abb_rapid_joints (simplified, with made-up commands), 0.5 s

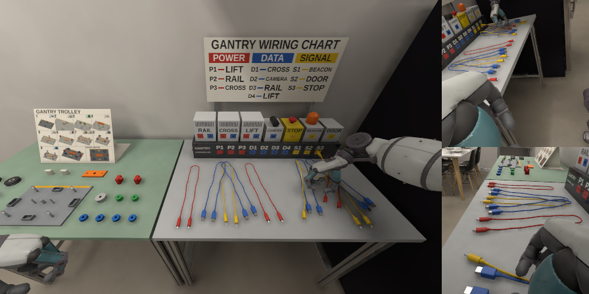R joints 99 65 -95 77 134 -79 -64, 621 -424 48, -45 13 -88, 28 96 0, 14, tips 24 34 134, 26 82 135, 9 54 93. L joints 88 115 -86 134 126 -54 -55, 296 413 143, -22 -13 -97, -51 86 0, 11, tips 24 -36 133, 26 -81 135, 8 -54 93. Torso joints 479. Base. Head 0 37. Camera 204 0 606, 80 0 -60, 0 -100 0
T_ROB_R: MoveAbsJ [98.8,64.6,-94.5,76.9,134.2,-79.2,-63.9], v10, fine, tool0;
T_ROB_R: g_MoveTo 14.0;
T_ROB_R: Set_thumb [24.0,33.8,133.6];
T_ROB_R: Set_index [26.0,81.9,135.5];
T_ROB_R: Set_middle [8.5,54.5,92.7];
T_ROB_L: MoveAbsJ [88.0,115.5,-85.7,134.1,126.3,-54.3,-54.8], v10, fine, tool0;
T_ROB_L: g_MoveTo 11.5;
T_ROB_L: Set_thumb [24.2,-35.7,133.3];
T_ROB_L: Set_index [26.1,-80.9,135.1];
T_ROB_L: Set_middle [8.5,-54.2,93.4];
Set_torso [479.5];
Set_base [0.0,0.0,0.0];
Set_head [0.0,37.1];

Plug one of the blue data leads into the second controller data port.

T_ROB_R: MoveAbsJ [97.9,64.8,-94.4,77.4,133.9,-78.8,-64.7], v30, fine, tool0;
T_ROB_R: g_MoveTo 14.1;
T_ROB_R: Set_thumb [24.8,34.4,133.4];
T_ROB_R: Set_index [26.0,82.5,135.4];
T_ROB_R: Set_middle [8.5,54.2,92.5];
T_ROB_L: g_MoveTo 11.4;
T_ROB_L: Set_thumb [24.1,-35.8,133.3];
T_ROB_L: Set_index [25.7,-80.4,135.3];
T_ROB_L: Set_middle [8.4,-54.3,93.8];
Set_head [-0.2,37.1];
